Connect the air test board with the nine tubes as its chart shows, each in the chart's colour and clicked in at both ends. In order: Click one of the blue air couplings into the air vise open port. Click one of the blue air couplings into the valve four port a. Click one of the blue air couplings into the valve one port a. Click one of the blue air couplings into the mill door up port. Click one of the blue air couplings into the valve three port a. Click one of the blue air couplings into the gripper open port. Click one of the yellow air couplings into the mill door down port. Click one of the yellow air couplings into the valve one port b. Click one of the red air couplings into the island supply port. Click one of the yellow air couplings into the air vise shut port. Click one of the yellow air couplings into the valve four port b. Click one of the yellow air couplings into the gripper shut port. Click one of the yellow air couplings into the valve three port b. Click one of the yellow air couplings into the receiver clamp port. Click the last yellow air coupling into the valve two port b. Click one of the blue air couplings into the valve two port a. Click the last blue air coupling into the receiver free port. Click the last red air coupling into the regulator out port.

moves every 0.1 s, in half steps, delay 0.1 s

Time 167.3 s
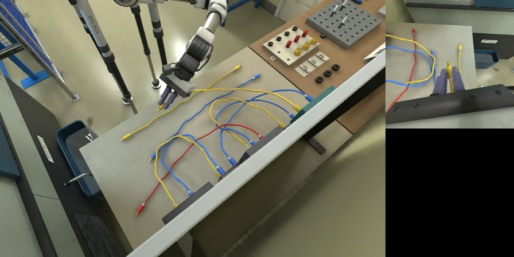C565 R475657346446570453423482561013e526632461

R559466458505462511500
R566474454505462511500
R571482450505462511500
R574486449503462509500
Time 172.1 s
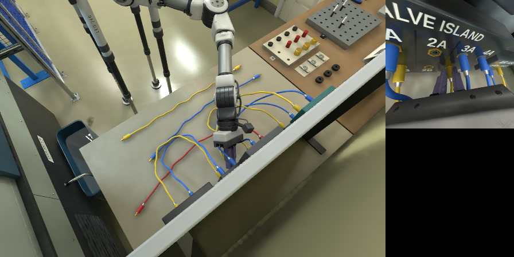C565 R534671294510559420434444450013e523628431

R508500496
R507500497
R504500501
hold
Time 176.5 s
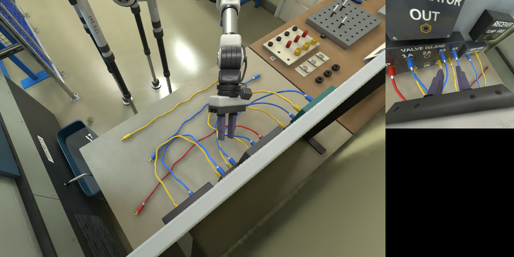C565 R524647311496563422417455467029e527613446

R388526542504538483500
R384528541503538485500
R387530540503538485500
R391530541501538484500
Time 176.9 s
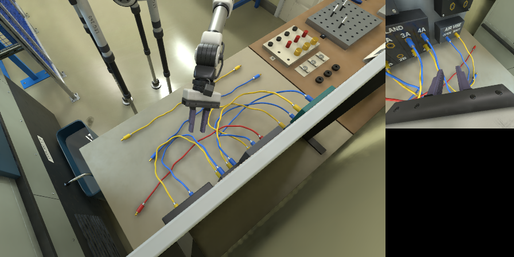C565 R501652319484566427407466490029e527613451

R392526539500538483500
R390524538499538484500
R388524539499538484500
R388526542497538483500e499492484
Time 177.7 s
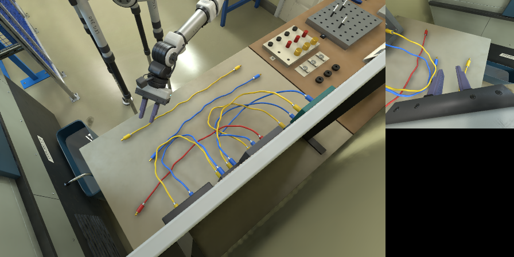C565 R457662336464570439409489541029e527613448

R433562519494532488500
R463582504494526491500
R482576490
R488554486498506499500
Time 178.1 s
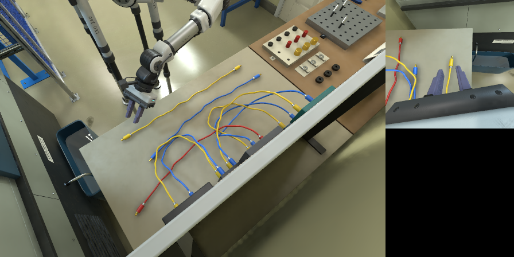C565 R443674340457571444421499561029e526618441

R491528491
hold
hold
hold
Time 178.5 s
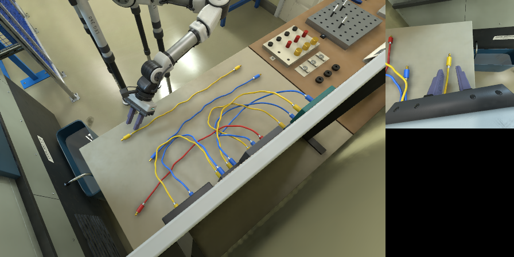C565 R441682339456571445422500563029e525624438

hold
R489506485
R476516471
R469524464
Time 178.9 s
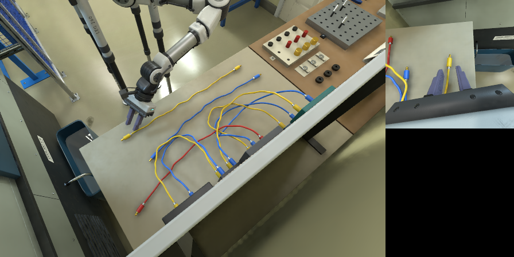C565 R439682337456571445422500563029e525624437

R474528467
R482528477e487516466
R489526485e492512480
R496518492e496512492
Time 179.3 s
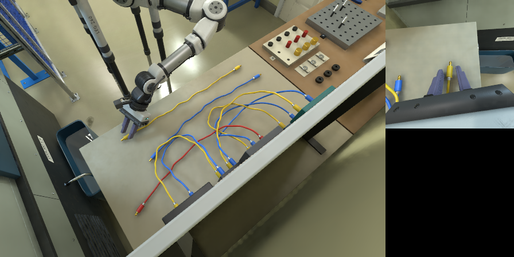C565 R435688331456571445422500563029e522629428

hold
hold
R500498500500500500470
hold
R500500500
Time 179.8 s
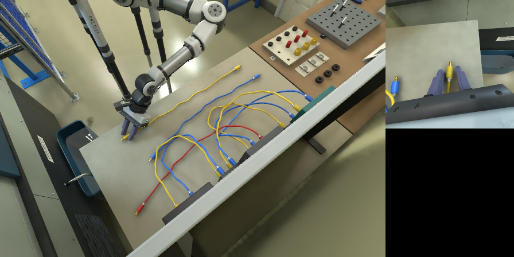C565 R434690331456571445422500563029e522631427

hold
hold
hold
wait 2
R508484491500494500500
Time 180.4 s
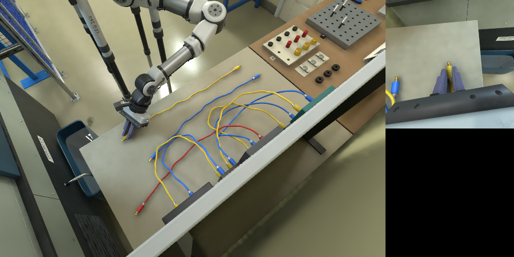C565 R434690331456571445422500563013e522631427

R519464479500484500500
R533444467500474500500
R542434461500466500500
R549426458500462500500
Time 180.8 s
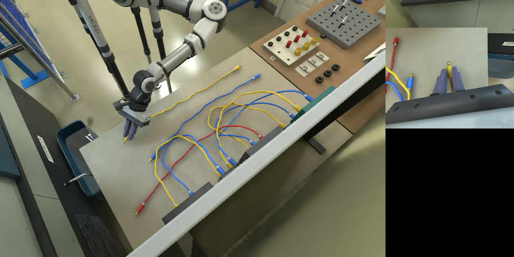C565 R439682326463571440415500552013e522629427

R551422458500462500500
R556426454498460499500e499464484
R560432449498460499500
R561438447500460500500
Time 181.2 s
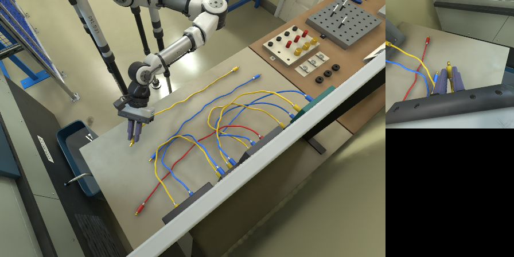C565 R450666317481571432404500527013e522624425

R564444447500460500500
R566448444500460500500
R566452441500460500500
R568454440500460497500
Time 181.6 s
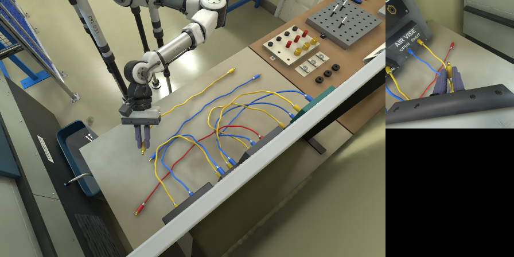C565 R463655305500571430400499499013e519618419

R570456442500460497500
R570454442500460500500
R569454443500462500500
R570456444498462499500
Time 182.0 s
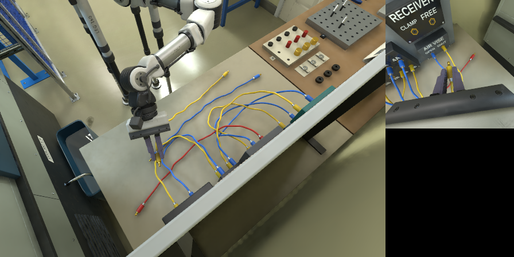C565 R477646293520571433404500471013e515613410

R570462444498460499500
R568480445500462500500
R560496445500466500500
R549504451500478497500
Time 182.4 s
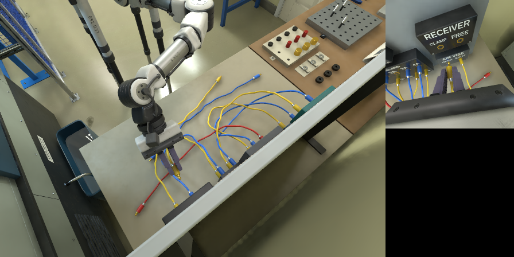C565 R491640282537571441415500447013e507608400

R534504462500488497500
R517504480
R507502493
hold
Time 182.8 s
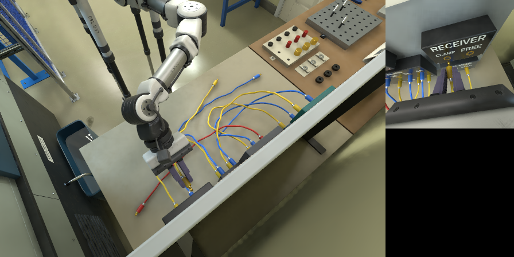C565 R497640275543571444420500440013e502608393

R500500500
hold
R502502497
R507502493
R508504491
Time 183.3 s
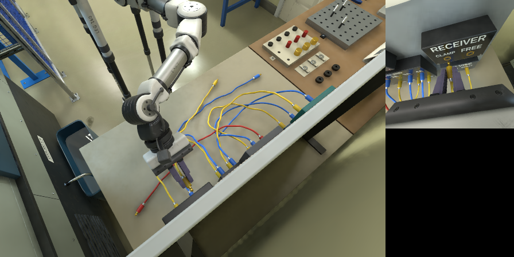C565 R498640275543571443420500440013e502608393

R507504493
R506502492
R506500492
R506500492
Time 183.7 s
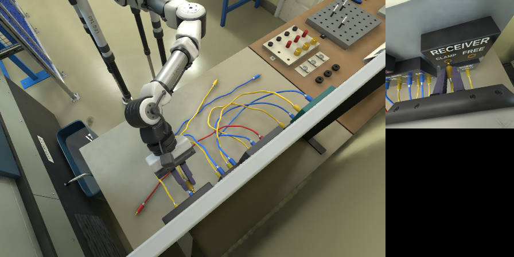C565 R499641273542571443420500440013e501609392

R507500493
R506500492
R507500490
R508500489
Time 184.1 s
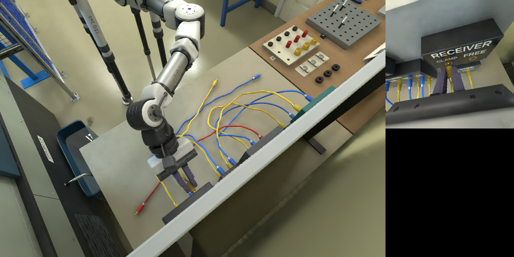C565 R500641272542571444420500440013e500609391

R508500489
R509500487
R510502485
R511502484
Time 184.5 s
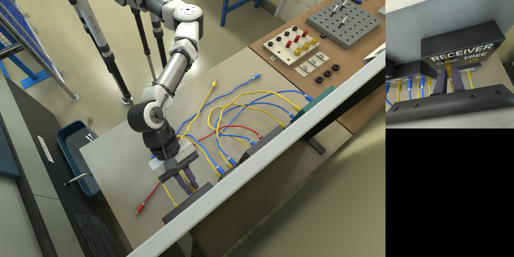C565 R501641271542572444420501440013e499609390

R510502485
R510500485
hold
R508502489
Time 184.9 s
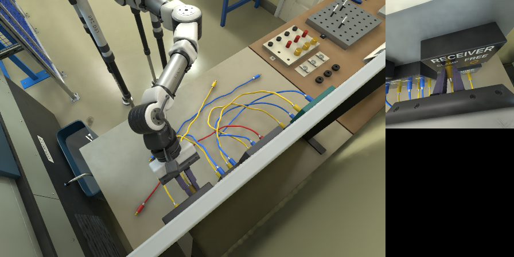C565 R501641270542572445420501440013e498609390

R506502492
R505502493
R502502497
hold
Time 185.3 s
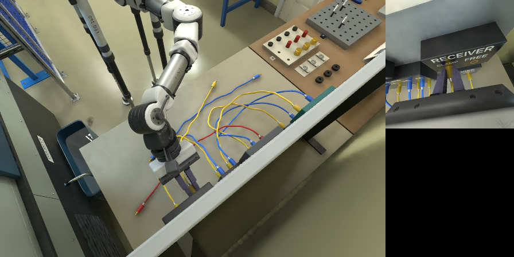C565 R501641270542572444420501440013e498609390

hold
R500500500
R498500503
hold
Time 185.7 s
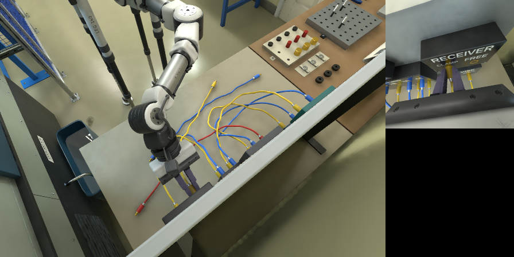C565 R501641270542571444420500440013e499609390

hold
R498500503502500501515
R498500503502500501511
hold
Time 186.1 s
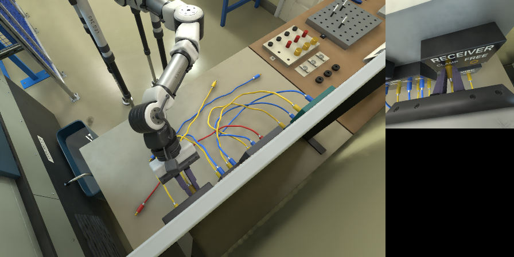C565 R501641270542571443420500440013e499609391

hold
R502500501500500500500
hold
hold
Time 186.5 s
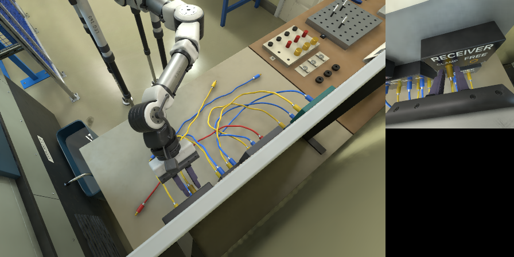C565 R501641271542571443420500440024e499609391

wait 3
R490484515500498500500
R478468531498496499511
R462458554495488497500
R452462572493478495500
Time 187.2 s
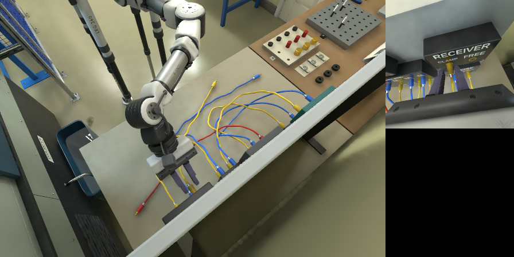C565 R499638274543570444420500439024e501607392

R443474585493470493500e509464518
R442488591494464491500
R447500597494462491500
R459504601494460491500
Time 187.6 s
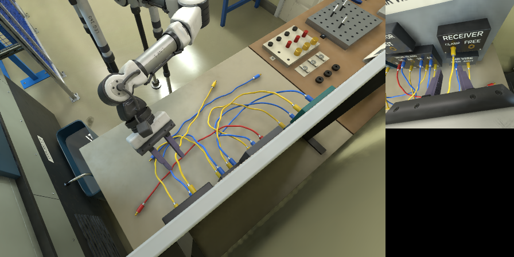C565 R489632290556565449433500426035e503601396

R483508605494460491500e496460509
R502510606497458491500e495436518
R525512610499458492500e505448528
R539514612499458494500e513462534
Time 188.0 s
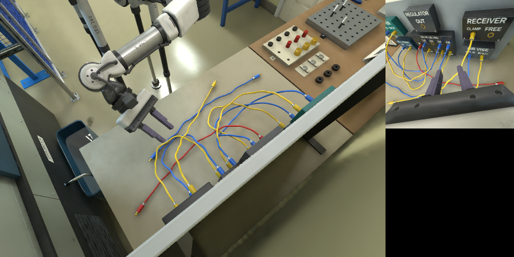C565 R484634311572559464456500410035e502593399

R550518613501458496500e517468539
R553516613500460497500e517460546
R552518614500460500500e518464551
R551516616502458501500e524476553
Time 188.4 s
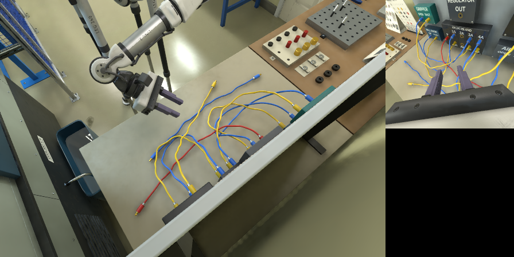C565 R493637334581556485482500402035e506586407

R548522614502458504500e526486554
R547528608501458508500e526490557
R543544603500458510500e527500555
R540558596500460510500e527512548
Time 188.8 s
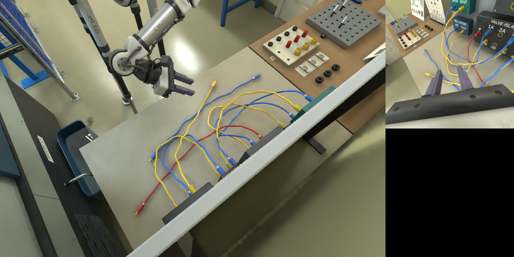C565 R503641356581558508510500401035e511582418

R535574583498460510500e519510535
R531582571496460512500e518516530
R526590564494460513500
R523596562494462513500e523538526
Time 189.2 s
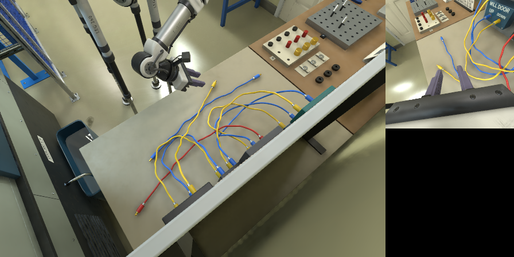C565 R510655374571564529538500407035e515584427

R522598556495468511500e516528519
R521594546497476508500e515534513
R519576533498486503500e515538510
R515552517499494502500e511528508
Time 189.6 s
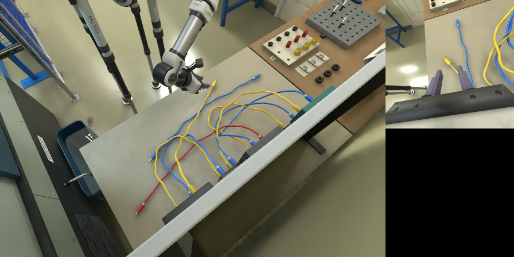C565 R515675385558570541558500418035e520591431

R509524509
R503508502
hold
hold
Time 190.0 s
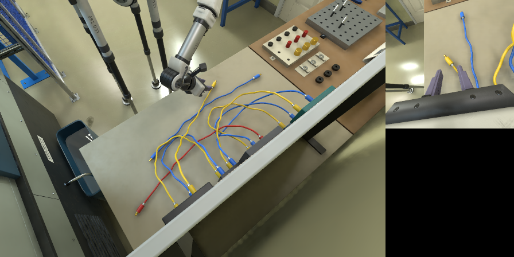C565 R517682388557570543560500420035e521595432

R515506510500504500500
R530512523500506500500
R537520531500506500500
R535526527500506500500
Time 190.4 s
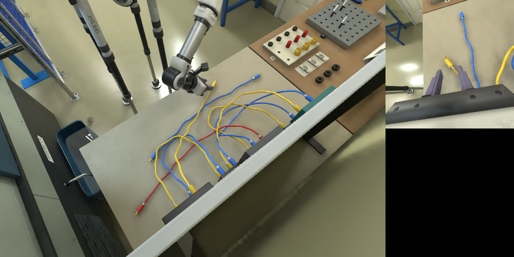C565 R520683390558570541558500419035e522595434

R528530519500504500500
R518528513
R508518506
R502508501
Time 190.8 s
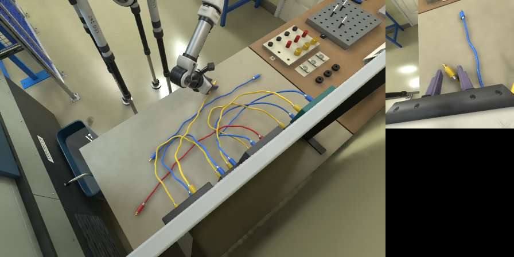C565 R526689394559570540556500417035e523597439

hold
R500500500500500500465
hold
hold
hold
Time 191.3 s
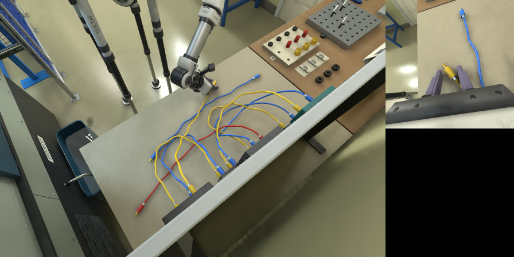C565 R526690395559571540556500417035e523597439

hold
hold
hold
hold
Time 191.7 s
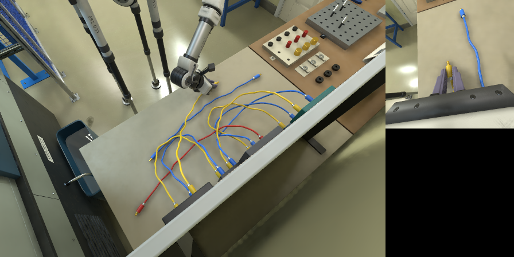C565 R526690395559571540556500417014e523597439

hold
hold
hold
hold
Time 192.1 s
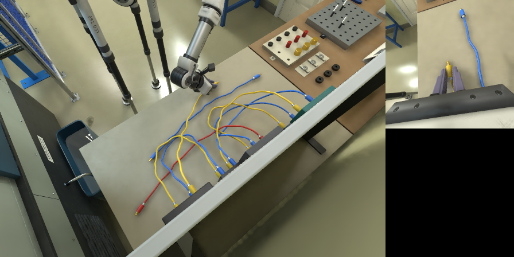C565 R526690395559570540556500417013e523597439

hold
R501498498500502500500
R501484488500508500500
R502464477500516500500
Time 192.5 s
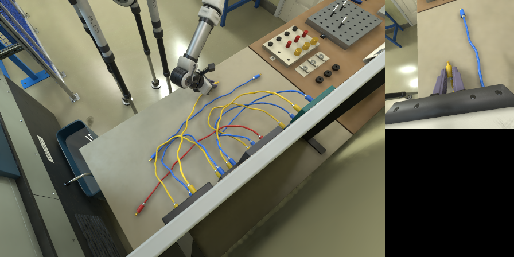C565 R526689394559570540556500417013e523597439

R505440465500526500500
R509424455502532501500
R509414448502538501500e492464526
R508412447502540501500e496476534
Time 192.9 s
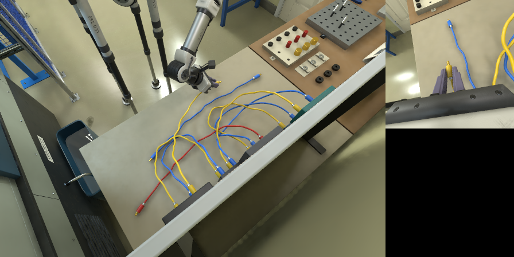C565 R527679388564571530541501409013e521589440

R509418445500540500500e502494536
R509426438500538500500e498488520
R509438431500538500500e497494508
R510446422501540498500e503508502
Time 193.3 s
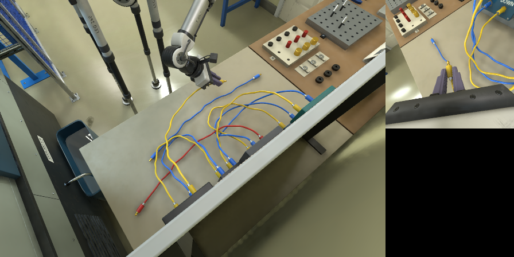C565 R528662376569571512515502401013e521585446

R509458416501540498500e506516495
R507468412500540500500e508526489
R507478405500540500500e508534479
R508484401500540500500e505530472
